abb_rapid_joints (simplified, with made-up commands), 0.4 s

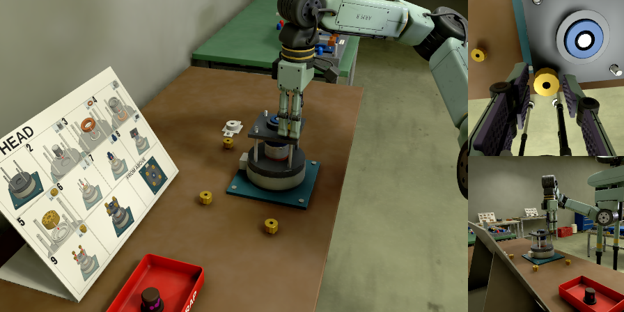R joints 77 107 -66 115 -64 103 -130, 603 -105 184, 0 0 -100, -11 -99 0, 36. Torso joints 617. Base. Camera 451 714 643, 28 -79 -55, -95 -32 -1
MoveAbsJ [77.2,106.7,-66.3,114.8,-64.1,103.2,-129.6], v10, fine, tool0;
g_MoveTo 36.1;
Set_torso [617.3];
Set_base [0.0,0.0,0.0];

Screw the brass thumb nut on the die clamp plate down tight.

MoveAbsJ [76.8,106.1,-65.9,114.6,-64.3,103.9,-154.5], v10, fine, tool0;
g_MoveTo 18.1;
Set_torso [616.2];
Set_base [0.2,-0.1,0.0];
